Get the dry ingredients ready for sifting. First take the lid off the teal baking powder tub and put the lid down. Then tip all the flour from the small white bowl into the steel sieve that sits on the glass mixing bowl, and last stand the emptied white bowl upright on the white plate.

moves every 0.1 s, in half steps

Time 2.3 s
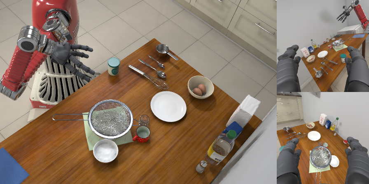C555 R474726436587550500513478403126t518426647i518574647m482574647r482426647e390771436 L525737607513507401407536490126t518574647i518426647m482426647r482574647e486805689

R498498499 L498498499
R503506510498496504500t500504500i500496500m500496500r500504500 L495506491t500496500i500504500m500504500r500496500
R507520525494492508500t500507500i500493500m500493500r500507500 L488522476501500503500t500493500i500508500m500508500r500492500
R512534539493488512500t500510500i500490500m500490500r500510500 L484538461503502508500t500490500i500510500m500510500r500490500
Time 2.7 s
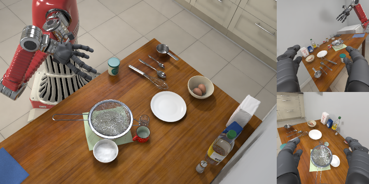C555 R475729439585553502517476404121t518431647i518568647m482568647r482432647e390771436 L524741604513508401407534491121t518569647i518432647m482432647r482568647e485806689

R514542549491484516500t500510500i500490500m500490500r500510500 L481548451503502510500t500489500i500510500m500510500r500490500
R517550559488480519500t500509500i500489500m500489500r500510500 L478556443503502510500t500491500i500510500m500510500r500490500
R520558567486476523500t500507500i500489500m500489500r500511500 L475564436504500510500t500493500i500511500m500511500r500489500
R522562572488476525500t500505500i500489500m500489500r500511500 L473568433504500510500t500495500i500511500m500511500r500489500
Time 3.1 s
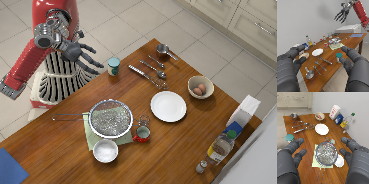C555 R479741452575565509535472411097t518443647i518555647m482555647r482444647e390771436 L519754592511511401404527492097t518557647i518444647m482444647r482556647e482813686

R522564572488476525500t500505500i500496500m500496500r500504500e524488488 L472570430504502510500t500495500i500511500m500511500r500490500
R523566574486474524500t500506500i500496500m500496500r500504500 L471572430504502510500t500494500i500504500m500504500r500496500
R524564573486474524500t500499500i500494500m500494500r500506500 L471572430506502511500t500493500i500504500m500504500r500496500
R522562572486476524500t500512500i500475498m500475498r500525498 L472570430504502512500t500500501i500506500m500506500r500494500
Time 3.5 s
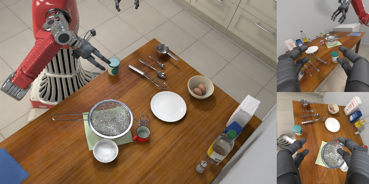C555 R484756468560579513555471422086t518446647i518548647m482548647r482451647e396767433 L513770577509516402402520494082t518550647i518452647m482452647r482549647e478820681

R523564574486474524500t500499500i500499500m500499500r500501500 L471574428504502512500t500488500i500525497m500525497r500475497
R524564573488476525500t500503500 L472572430504502510500t500501500i500501500m500501500r500499500
R522564572488476525500t500501499i500510500m500510500r500490500 L472570432506502511500t500497499i500495500m500495500
R522564572486476524500t500501499i500506499m500506499r500494499 L472570430506500511500t500500499i500490501m500490501r500510501
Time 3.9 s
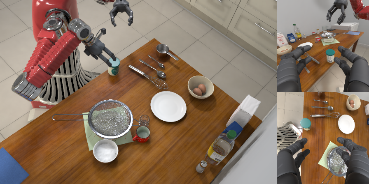C555 R489771484542590514573476436080t518452647i518547647m482547647r482453647e410761429 L507786562506519402401512496075t518548647i518457647m482457647r482543647e474828673

R524564573486474523500 L472570430504500512500t500499499i500494500m500494500r500506500e477540450
R524564574486474523500i500502500m500502500r500498500 L472572430504502510500e474540448
R523566576486476524500 L474574431504502510500t500501500
R524564574486476524500 L476574436504502510500
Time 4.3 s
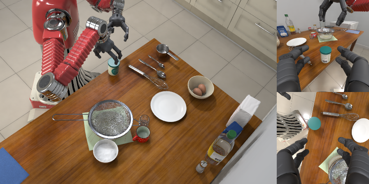C555 R494786499523597509587484453083t518451646i518549647m482549647r482450647e436758428 L502802547503522403400504497077t518547646i518454647m482454647r482546647e468837663

R524562573488476523500 L480574442505500509500i500499500m500499500
R521558569489478521500e625506538 L485570453502500505500
R519554564488480519500 L492562467501500503500
R515544554489482515500 L497550481
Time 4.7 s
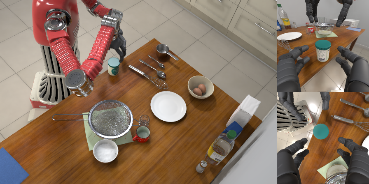C555 R498797511508600504594494466083t518451646i518549647m482549647r482450647e463759436 L499816539502524403400500498077t518547646i518453647m482453647r482546647e462841658

R513538547492484514500 L498540484
R508524529494490508500 L500526489
R503510514498496506500
hold
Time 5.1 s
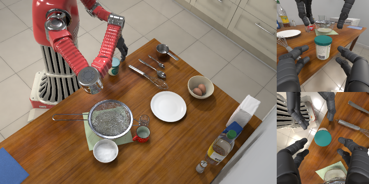C555 R500804518500600500597500474083t518451646i518549647m482549647r482450647e475762442 L499822536502524403400500498077t518547646i518453647m482453647r482546647e460843657

L497496501
R498496499501500498500
hold
hold
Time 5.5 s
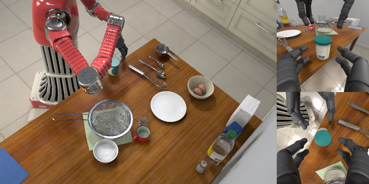C555 R499804518500600500597500474083t518451646i518549647m482549647r482450647e475762442 L499822536502524403400500498077t518547646i518453647m482453647r482546647e460843657

L498492499
hold
hold
hold
R500508500 L498504488
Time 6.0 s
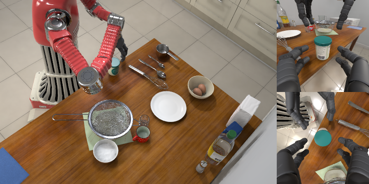C555 R499804518500600500597500474083t518451646i518549647m482549647r482450647e475762442 L499822536502524403400500498077t518547646i518453647m482453647r482546647e460843657

R499520502 L498514478
R497532501 L500518470
R497534501 L500518470
R497534501 L499518465
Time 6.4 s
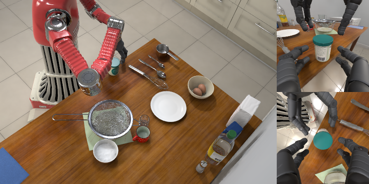C555 R500810518500600500597500474083t518451646i518549647m482549647r482450647e474765442 L499825531502524403400500498078t518547646i518453647m482453647r482546647e460844653

R497532501 L501520461e493508465
R498526499 L501520461
R498520499 L499518465
R500516500 L499512471
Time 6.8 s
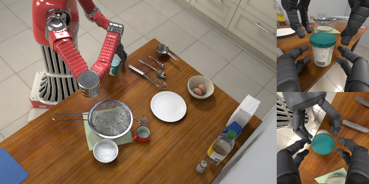C555 R499816518500600500597500474083t518451646i518549647m482549647r482450647e473768441 L499830524502524403400500498078t518547646i518453647m482453647r482546647e459845646

R500514500 L500510478
L499504487
hold
hold
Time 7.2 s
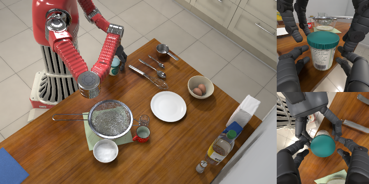C555 R499819518500600500597500474083t518451646i518549647m482549647r482450647e473769441 L499832520502524403400500498078t518547646i518453647m482453647r482546647e459845644

Rt500503500i500498500m500498500r500502500 Lt500498500i500501500m500501500r500498500
Rt500506500i500495500m500495500r500505500 Lt500495500i500505500m500505500r500495500
Lt500495500
Ri500495500m500495500r500505500 Lt500495500i500505500m500505500r500495500
Ri500495500m500495500r500505500 Lt500495500i500505500m500505500r500495500
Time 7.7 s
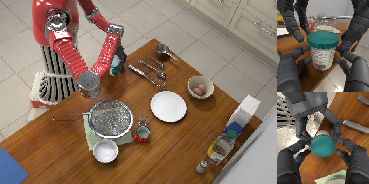C555 R500818518500600500597500474073t518456646i518545647m482545647r482454647e473769441 L499832520502524403400500498069t518543646i518457647m482457647r482542647e459845644

Rt500503500i500495500m500495500r500505500 Lt500495500i500505500m500505500r500495500
R497498501t500505500i500495500m500495500r500505500 Lt500495500i500505500m500505500r500495500
Ri500495500m500495500r500505500 Lt500495500i500505500m500505500r500495500
Rt500505500i500495500m500495500r500505500 Lt500495500i500505500m500505500r500495500
